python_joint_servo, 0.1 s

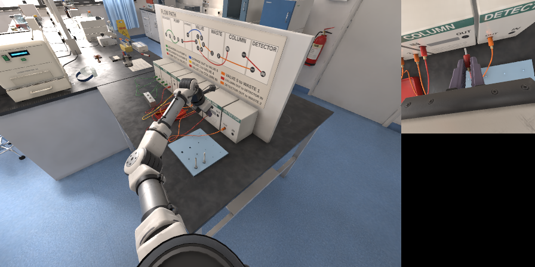R joints -26 70 61 70 -73 -80 24, 925 -147 145, 26 -45 -86, -86 -50 0, 11. Torso joints 684. Base. Head -8 44. Camera 252 -11 660, 71 -10 -69, -14 -99 0
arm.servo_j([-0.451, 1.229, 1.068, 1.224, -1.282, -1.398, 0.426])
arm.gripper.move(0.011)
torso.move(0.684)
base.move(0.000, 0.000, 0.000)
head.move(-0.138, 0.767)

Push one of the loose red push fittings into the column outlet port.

arm.servo_j([-0.410, 1.218, 1.092, 1.167, -1.267, -1.356, 0.445])
arm.gripper.move(0.000)
